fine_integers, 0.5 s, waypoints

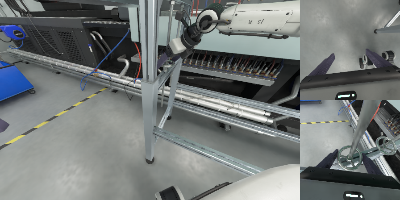R 620 -272 801, 64 20 -74, 32 -95 1, 95. L 416 348 789, 0 0 -100, 0 -100 0, 128. Camera 150 -28 1002, 72 -25 -65, -33 -94 0
62013,-27234,80051,-28041,-4622,-10781,9534,41585,34808,78874,31412,9,11,12800

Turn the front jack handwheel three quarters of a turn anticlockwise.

61691,-26739,79947,-24365,-11125,-9421,8529,41584,34822,78823,31419,11,7,12800
